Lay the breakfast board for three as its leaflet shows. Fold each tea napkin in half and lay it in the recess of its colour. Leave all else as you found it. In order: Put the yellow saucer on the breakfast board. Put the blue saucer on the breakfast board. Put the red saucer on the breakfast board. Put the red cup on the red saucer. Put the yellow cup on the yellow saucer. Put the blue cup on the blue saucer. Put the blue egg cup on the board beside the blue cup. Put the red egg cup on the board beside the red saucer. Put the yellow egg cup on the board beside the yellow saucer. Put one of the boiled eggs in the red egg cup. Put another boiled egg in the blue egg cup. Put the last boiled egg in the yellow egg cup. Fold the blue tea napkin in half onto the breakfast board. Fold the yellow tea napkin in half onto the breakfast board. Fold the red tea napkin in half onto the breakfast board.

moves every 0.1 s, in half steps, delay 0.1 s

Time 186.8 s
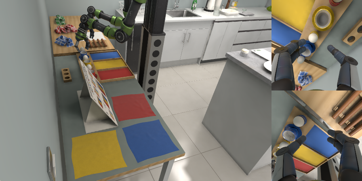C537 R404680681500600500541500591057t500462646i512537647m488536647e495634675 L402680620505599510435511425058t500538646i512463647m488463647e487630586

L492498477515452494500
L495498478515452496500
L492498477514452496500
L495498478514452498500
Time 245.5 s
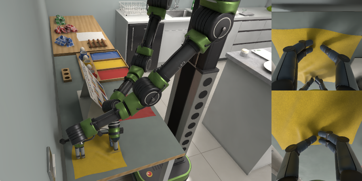C537 R486718409500600500473500596000t500496639i512508643m488507643e518637500 L444718397500600500474500597018t500518645i512483647m488483647e520625412

Rm500510504
Rt500489505i500507503m500507503 L502498504t500499500i500501500m500501500
Rt500496502i500503502m500503502 Lt500494498i500505498m500505498
Ri500502501 Lt500498499i500502499m500502499
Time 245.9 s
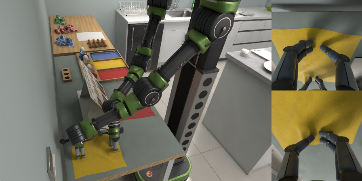C537 R485718409500600500473500596012t500485645i512514646m488514646e518637500 L444718397500600500474500597015t500516645i512484646m488484646e520625412

Rt500497501m500502501 Lt500494498i500505498m500505498
Rt500497501m500502501 Lt500501501i500499501m500499501
Rt500501500i500499500m500499500 Lt500496498i500503499m500503499
Rt500507498i500495499m500495499 Lt500502501i500499501m500499501
Rt500511495i500491497m500491497 Lt500494498i500505499m500505499
Rt500512495i500491497m500490497 Lt500501502i500500501m500500501
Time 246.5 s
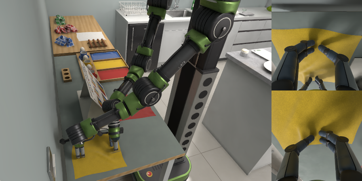C537 R485718409500600500473500596007t500488644i512512646m488513646e518637501 L444718397500600500474500597009t500513644i512487646m488487645e520625413

Rt500496502i500502501m500501501 Lt500498499i500503499m500502499
Rm500506502 Lt500504502i500498501m500498501
Rt500493503i500504502m500504502 Lt500497499i500502499m500503499
Rt500502500i500499500m500499500 Lt500500501i500501501m500500501
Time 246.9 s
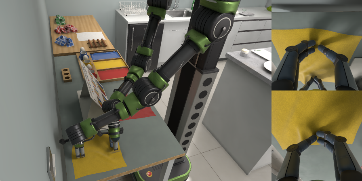C537 R485718409500600500473500596003t500489644i512509645m488510645e518637500 L444718397500600500474500597007t500512644i512488646m488488646e520625413

Rt500507497i500495498m500494498 Lt500497499i500503499m500502499
Rt500510495i500492497m500492497 Lt500490496i500508497m500508497
Rt500507497 Lt500500501i500500501m500500501
Rt500503499i500497499m500497499 Lt500496498i500503499m500503499
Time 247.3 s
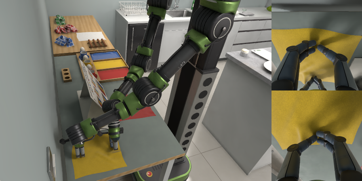C537 R485718409501600500473500596000t500496641i512505644m488505644e518637501 L444718397500600500474500597000t500506642i512493644m488493644e520625413

Rt500492504i500506503m500506503 Lt500504502i500497502m500497502
Rt500493504 Lt500504502
Rt500498503i500500502m500500502 Lt500501503i500501502m500501502
Li500503501m500503501
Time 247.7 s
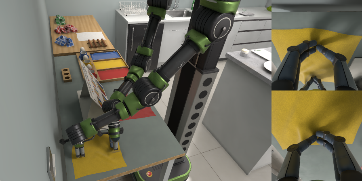C537 R485718409500600500473500596000t500491644i512507645m488507645e518637501 L444718397500600500474500597001t500509644i512491646m488491646e520625413

Rt500503501i500497501m500497501 Lt500496500i500504500m500504500
Rt500504500i500496500m500496500 Lt500495500i500505500m500505500
Rt500505500i500495500m500495500 Lt500495500i500505500m500505500
Rt500505500i500495500m500495500 Lt500495500i500505500m500505500
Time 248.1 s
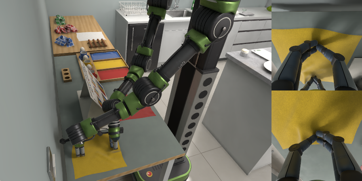C537 R485718409500600500473500596000t500494645i512506647m488505647e518637501 L444718398500600500474500597000t500506646i512495647m488495647e520625412

Rt500504498i500496498m500496498 Lt500495498i500505498m500505498
Rt500514492i500488494m500488494 Lt500485492i500513494m500513494
Rt500522486i500480490m500481490 Lt500476485i500520489m500520489
Rt500524485i500479489m500479489 Lt500475484i500521488m500521488
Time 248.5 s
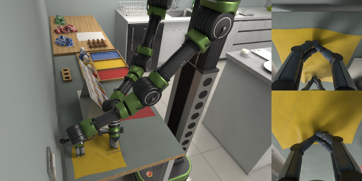C537 R485718410500600500473500596000t500498644i512504646m488504646e518637501 L444718397500600500474500597000t500503645i512497647m488497647e520625412

Li500520489m500519489
Rt500521487 Lt500479486
Lt500480487i500518490
Ri500482490
hold
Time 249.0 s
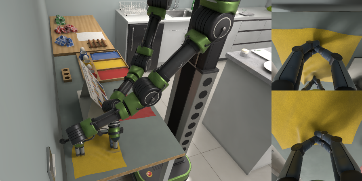C537 R485718409500600500473500596000t500501643i512502646m488501646e518637501 L444718398500600500474500597000t500500643i512499646m488499646e520625413

Lt500506502i500497501m500497501
hold
Lt500479487i500519490m500519490
Lt500476485i500520489m500520489
Lt500477486
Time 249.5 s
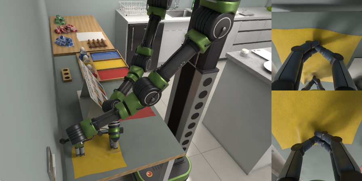C537 R485718409500600500473500596000t500501643i512502646m488501646e518637501 L444718398500600500474500597000t500500643i512499646m488499646e520625413

Lt500480487
hold
Lt500506502i500496501m500496501
hold
Lt500504501i500498500m500498500
Lt500477486i500520489m500520489
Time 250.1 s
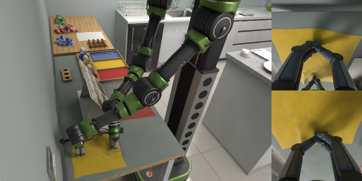C537 R485718409500600500473500596000t500501643i512502646m488501646e518637501 L444718397500600500474500597000t500503644i512497646m488497646e520625413

Lt500476486
Lt500478487i500519490m500519490
hold
Lt500481488
Lt500504502i500498501m500498501
Li500497501m500497501
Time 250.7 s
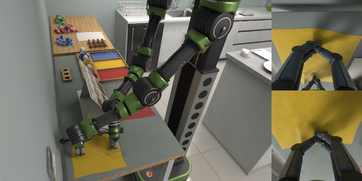C537 R485718409500600500473500596000t500501643i512502646m488501646e518637501 L444718397500600500474500597000t500499643i512500646m488500645e520625412

Lt500505502i500497501m500497501
Lt500477486i500520489m500520489
Lt500477486i500520489m500520489
Lt500479487
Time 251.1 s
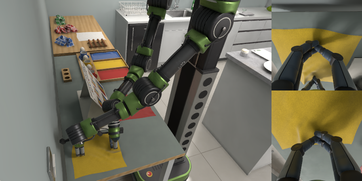C537 R485718409500600500473500596000t500501643i512502646m488501646e518637501 L444718398500600500474500597000t500499643i512499646m488499646e520625413

hold
hold
Lt500506503i500496501m500496501
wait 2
Lt500478486i500520489m500520489
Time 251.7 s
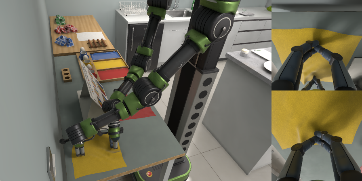C537 R485718409500600500473500596000t500501643i512502646m488501646e518637501 L444718398500600500474500597000t500501644i512497646m488497646e520625413

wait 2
Lt500481488
hold
Lt500507503i500496501m500496501
hold
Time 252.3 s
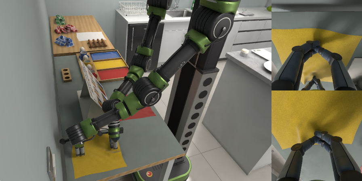C537 R485718409500600500473500596000t500501643i512502646m488501646e518637501 L444718397500600500474500597000t500498643i512500645m488500645e520625412

hold
Lt500478486i500520489m500520489
hold
hold
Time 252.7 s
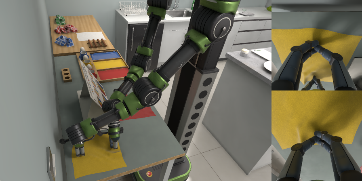C537 R485718409500600500473500596000t500501643i512502646m488501646e518637501 L444718397500600500474500597000t500498643i512499646m488499645e520625412

Lt500482488
Li500517491m500517491
Lt500507503i500496501m500496501
hold
Lt500505502i500498501m500498501
Lt500479487i500520490m500520490
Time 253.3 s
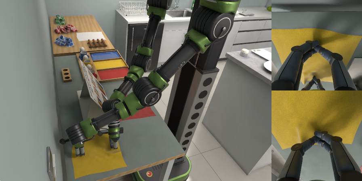C537 R485718409500600500473500596000t500501643i512502646m488501646e518637501 L444718397500600500474500597000t500501643i512497646m488497646e520625413

hold
hold
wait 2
Lt500507503i500495501m500496501
hold
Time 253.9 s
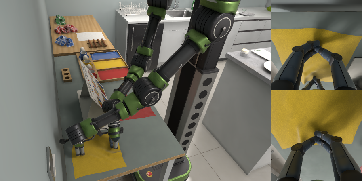C537 R485718409500600500473500596000t500501643i512502646m488501646e518637501 L444718397500600500474500597000t500499643i512500645m488500645e520625412

hold
Lt500479487i500520490m500519490
hold
Li500519490m500519490
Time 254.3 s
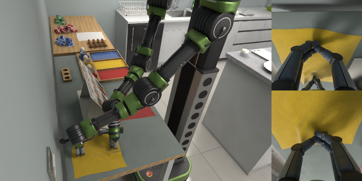C537 R485718409500600500473500596000t500501643i512502646m488501646e518637501 L444718397500600500474500597000t500499642i512500646m488500646e520625412

hold
hold
Lt500507503i500495501m500495501
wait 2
Lt500479487i500520489m500520489
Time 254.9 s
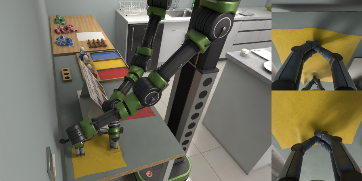C537 R485718409500600500473500596000t500501643i512502646m488501646e518637501 L444718397500600500474500597000t500501643i512497646m488497646e520625413

Lm500520490
Li500519490
hold
Rt500518489i500483491m500484491 Lt500484490i500515492m500515492
Rt500507495i500493496m500493496 Lt500494496i500505496m500505496
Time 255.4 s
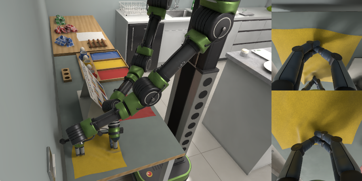C537 R485718409500600500473500596000t500501643i512502646m488501646e518637501 L444718397500600500474500597000t500498642i512500645m488500645e520625412

Rt500491501i500506500m500507500 Lt500510501i500492500m500492500
Rt500484502i500513501m500513501 Lt500517503i500486501m500486501
Ri500514501m500514501 Li500487502m500487502
Ri500514502m500514502 Lt500514504
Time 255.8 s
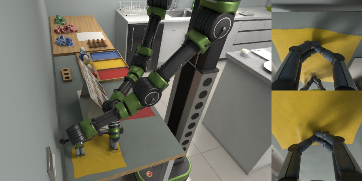C537 R486718409500600500473500596003t500489644i512509645m488509645e518637500 L444718397500600500474500597003t500510644i512490646m488490646e520625412

Rt500494502i500512502m500511502 Li500495501m500495501
Rt500496501m500508501 Lm500497500
Rt500489501i500514501m500514501 Lt500507500i500493500m500492500
Rt500487501i500514501m500514501 Lt500508500i500491500m500490500
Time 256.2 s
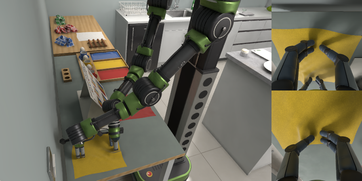C537 R486718409500600500473500596018t500484645i512518646m488519646e518637500 L444718397500600500474500597015t500517645i512485646m488485646e520625412

Rt500488500i500513500 Li500491500m500493500
Rt500495500i500509500m500508500 Lm500496500
Rt500488501i500514500m500513500 Lt500507500i500493500m500494500
Rt500491501m500513500 Lt500509500i500492500m500493500
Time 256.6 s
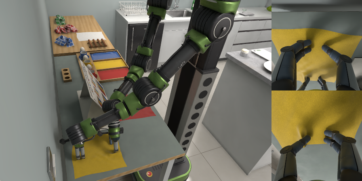C537 R486718409500600500473500596036t500475645i512529646m488527646e518637500 L444718397500600500474500597028t500523645i512477646m488478646e520625412

Rt500491500m500511500 Lt500509500
Rt500496500i500508500m500508500 Lt500504500i500497500
Rt500507499i500495500m500495500
Rt500519496i500486499m500485499 Lt500499500
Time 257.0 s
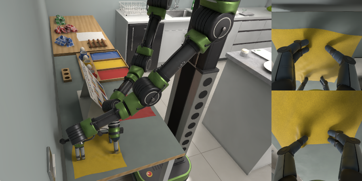C537 R485718409500600500473500596051t500469645i512537646m488537646e518637500 L444718397500600500474500597043t500531645i512471646m488472646e520625413

Rt500526491i500479496m500478496
Rt500520492i500480496m500479496
Rt500510496m500488497 Lt500506500i500493500m500492500
Rt500493503i500502501m500502501 Li500491500
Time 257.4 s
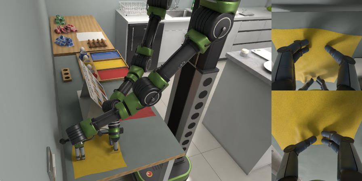C537 R486718409500600500473500596007t500493637i512518643m488517643e518637500 L444718397500600500474500597042t500531645i512471646m488472646e520625413

Rt500476508i500515504m500515504 Lt500506500i500491500m500492500
Rt500471507i500519504m500520504 Li500496500m500496500
Rt500478504 Lm500499500
Ri500512501m500513501 Li500501500
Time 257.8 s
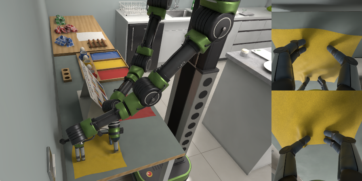C537 R486718409500600500473500596046t500467645i512530646m488530646e518637500 L444718397500600500474500597056t500537645i512463646m488464646e520625413

Ri500510501m500510501
Ri500509501m500509501
Rm500508501
hold
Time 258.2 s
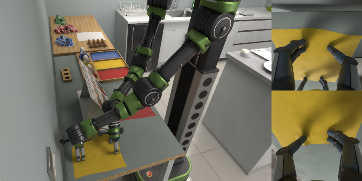C537 R485718409500600500473500596056t500464645i512537646m488537646e518637500 L444718397500600500474500597056t500537645i512463646m488464646e520625413

hold
Rt500498501
Rm500503501
hold
Ri500503501
Rm500502501
R502504504 L501500502
Ri500501500m500502500
R503506501t500498500 L502504504
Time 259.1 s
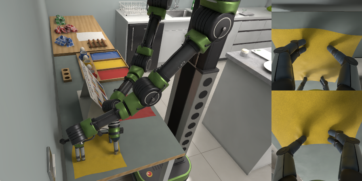C537 R485718409500600500473500596058t500463646i512538647m488538647e518637500 L444718397500600500474500597056t500537645i512463646m488464646e520624412

R503508501i500501500
Rt500498499i500499500m500501500 L502506504
Lt500500501i500501501m500500501
Li500502501
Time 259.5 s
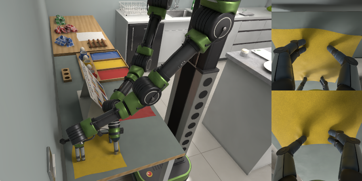C537 R486718409500600501473499596058t500463645i512539647m488538646e518637500 L444718397500600500474500597056t500537645i512463646m488464646e519624412

Rt500499500i500500501
Rt500503500i500497500m500498500
Rt500507500i500494500m500495500 Lt500501500m500501500
Rt500507499m500494499 Li500503500
Rm500494500
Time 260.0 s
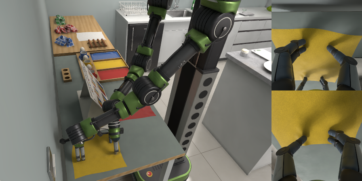C537 R485718409500600501473499596055t500466645i512538646m488538646e518637499 L444718398500600500474500597056t500536646i512463647m488464647e519624412

Rt500505499i500492499m500493499 Lt500499500i500502500m500501500
Rt500503500m500495500 Lt500493499i500506499m500505499
Rt500501501i500494500m500497500 Lt500487498i500510499m500509499
Rt500499501 Lt500485497i500512498m500512498
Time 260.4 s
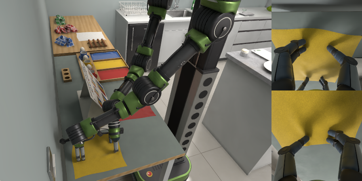C537 R485718409500600501473499596046t500472644i512537646m488534646e518637499 L443718398500600499474500597054t500535645i512464646m488465646e519624412

R502506499t500501500i500492500m500495500 Lt500481495i500516497m500515497
Ri500492500 Lt500488497i500515498m500513498
Rt500505499i500489499m500492499 Lt500508503i500503501m500497502
Rt500510497i500485498m500488498 Li500499502
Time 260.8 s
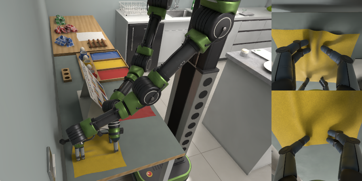C537 R485718409500600501473499596045t500473644i512537646m488533646e518637500 L443718397500600499474501597023t500517641i512473645m488479644e519624412

Rt500513496i500482498m500486498 Li500498502
Rt500509497 Lt500506502m500493502
Rt500505499i500485498m500493499 Lt500502501i500502501m500497501
Rt500501501i500491499m500496500 Lt500502501
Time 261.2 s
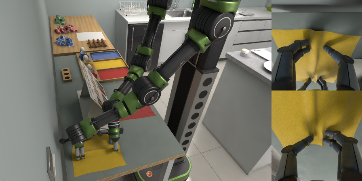C537 R485718409500600501473499596024t500484641i512528645m488522644e518637499 L443718398500600499474501597036t500527645i512471646m488475646e519624412

Rt500498502i500494500m500499501 Lt500499501m500500501
Rt500497503i500497501m500501502 Lt500498500i500502500m500501500
Rt500496502m500502501 Lt500491498i500507499m500506499
Rt500497502i500498501m500502501 Lt500485495i500512497m500511497
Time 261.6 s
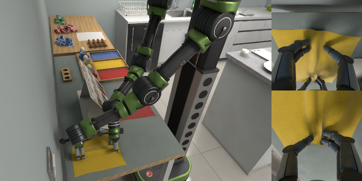C537 R485718409500600500473500596021t500483644i512524645m488519645e518637500 L443718397500600500474500597035t500526645i512472646m488475646e519624412

Rm500502501 Lt500484495i500513497m500513497
Rt500498501m500502501 Lt500486495i500516496m500513496
Rt500497501i500502501m500500501 Li500514497m500509498
Rt500501500i500498500m500499500 Lt500496499
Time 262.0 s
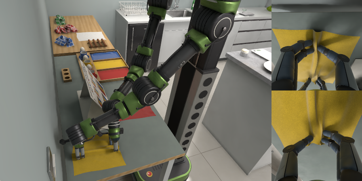C537 R485718409500600500473500596023t500482644i512525646m488519645e518637500 L444719397500600499474500597003t500508639i512485643m488489642e519624412

Rt500507498i500494499m500495499 Lt500500502i500504500m500502501
Rt500512496i500490498m500492498 Lt500504503i500499502m500498502
Rt500512496i500489498m500491498 Lt500505503m500497502
Rt500513494i500484496m500488496 Lt500504503i500497502m500497502
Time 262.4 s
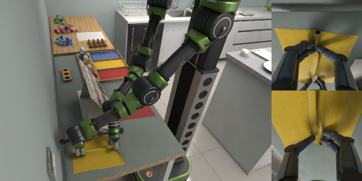C537 R485718409500600500473500596009t500492641i512521645m488514644e518637500 L443719398500600500474500597003t500510642i512488644m488490643e519624412

Rt500508496i500487497m500491497 Lt500504502i500497502m500497502
Rt500503500i500493499m500495499 Lt500504502i500496502m500496502
Rt500497503i500500501m500499501
Rt500495504i500503502m500501502 Lt500503502
